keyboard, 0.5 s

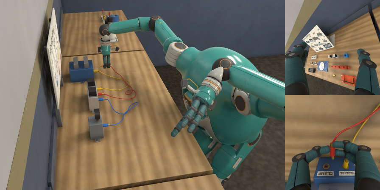R -230 812 1696, -4 100 -2, 25 -1 -97, 6, tips 0 -13 129, 12 8 130, -12 11 130. L 109 527 689, -60 50 -62, -13 71 70, 126, tips 0 75 145, 12 -74 147, -12 -74 147. Base. Camera 859, 0 51 86, 100 0 0

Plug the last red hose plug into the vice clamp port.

R> a23 f7 w11 e2 x6
